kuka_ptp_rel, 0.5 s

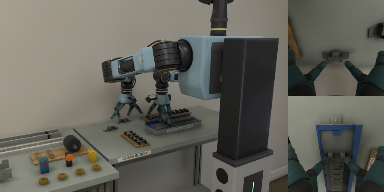R joints 60 10 -83 98 62 -96 85, 361 42 64, -1 -1 -100, 100 0 -1, 112, tips 19 -92 115, 19 92 115, -19 28 133, -19 -25 134. L joints 73 24 -90 68 -107 73 138, 579 133 41, 12 0 -99, -4 100 -1, 112, tips 19 92 115, 19 -91 115, -19 -30 131, -19 30 132. Torso joints 768. Base. Camera -739 828 483, 83 -51 -22, -52 -85 1

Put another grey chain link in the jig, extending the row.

R: PTP_REL {A1 -0.39, A2 -0.10, A3 -0.40, A4 -0.54, A5 -0.47, A6 0.59, A7 -0.23}
